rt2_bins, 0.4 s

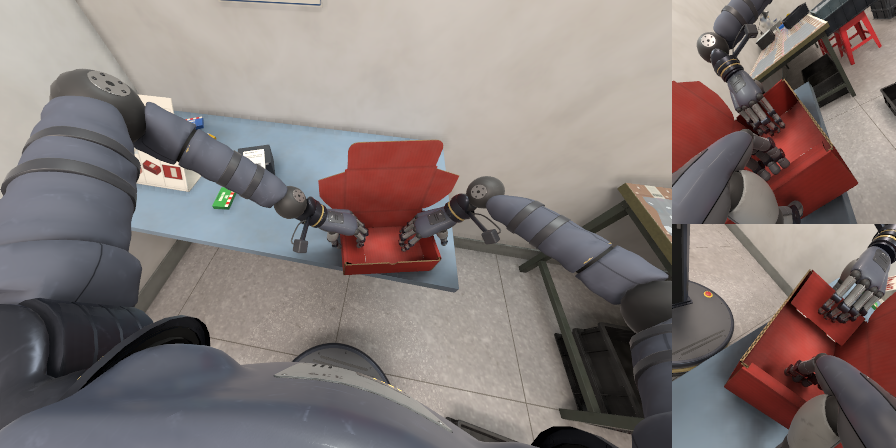R 505 -156 825, 4 -13 -99, -29 95 -13, 96, tips 15 -12 123, 21 106 124, 4 106 125, -12 107 121, -28 104 102. L 437 61 852, 5 -16 -99, -29 94 -17, 41, tips 15 -22 124, 21 -77 125, 4 -78 125, -12 -76 122, -28 -75 109. Base. Camera 118 18 1407, 56 14 -82, 24 -97 0

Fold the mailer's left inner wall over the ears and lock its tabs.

0 128 128 128 128 128 128 0 128 128 128 128 128 128 128 128 128 128 128 128 128 128 128 127 131 122 142 133 128 169 128 127 128 128 130 128 128 129 128 128 129 128 128 130 128 128 128 128
